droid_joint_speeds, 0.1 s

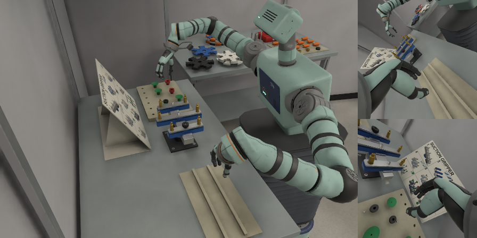R joints 93 88 -61 112 117 -73 38, 522 -236 174, 0 0 -100, 84 54 0, 36, tips 12 15 105, 18 64 105, 4 63 105. L joints 39 82 -1 99 157 -114 -15, 441 355 140, 1 0 -100, -13 99 0, 36, tips 13 -15 104, 18 -64 105, 3 -63 105. Torso joints 179. Base. Camera 656 911 750, -13 -80 -58, -98 18 -3

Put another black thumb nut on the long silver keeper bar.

[-0.46, 0.22, 0.04, 0.00, -0.05, 0.45, -0.68, 0.56, 0.000, 0.000, 0.000, 0.000, 0.000, 0.000, 0.000, 0.000, 0.000, -0.01, 0.00, 0.01, 0.01, 0.00, 0.00, 0.00, 0.55, 0.000, 0.000, 0.000, 0.000, 0.000, 0.000, 0.000, 0.000, 0.000, 0.000, 0.000, 0.000, 0.00]
